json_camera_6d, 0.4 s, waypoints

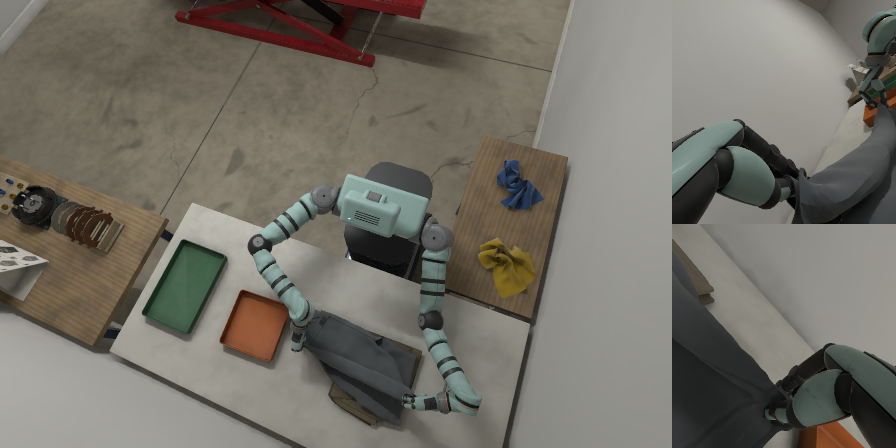R -133 463 1449, 7 43 90, -38 84 -38, 0, tips 13 32 105, 18 43 105, 3 41 105. L 230 587 1270, -57 27 78, 81 0 59, 0, tips 10 -33 104, 18 -41 105, 4 -39 104. Base. Camera 1580, -10 -36 -93
{"right": {"position": [-0.133, 0.463, 1.449], "rotation": [0.921, 0.320, -0.222, -0.384, 0.844, -0.376], "gripper": 0.000, "thumb": [0.013, 0.032, 0.105], "index": [0.018, 0.043, 0.105], "middle": [0.003, 0.041, 0.105]}, "left": {"position": [0.230, 0.587, 1.270], "rotation": [-0.158, -0.963, 0.219, 0.809, 0.001, 0.588], "gripper": 0.000, "thumb": [0.010, -0.033, 0.104], "index": [0.018, -0.041, 0.105], "middle": [0.004, -0.039, 0.104]}, "base": [0.000, 0.000, 0.000]}

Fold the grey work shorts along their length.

{"right": {"position": [-0.131, 0.447, 1.440], "rotation": [0.921, 0.320, -0.221, -0.384, 0.838, -0.389], "gripper": 0.000, "thumb": [0.018, 0.069, 0.084], "index": [0.016, 0.022, 0.093], "middle": [0.004, 0.030, 0.098]}, "left": {"position": [0.234, 0.570, 1.248], "rotation": [-0.263, -0.950, 0.171, 0.804, -0.118, 0.583], "gripper": 0.000, "thumb": [0.018, -0.068, 0.085], "index": [0.014, -0.017, 0.091], "middle": [0.004, -0.029, 0.098]}, "base": [0.000, 0.000, 0.000]}
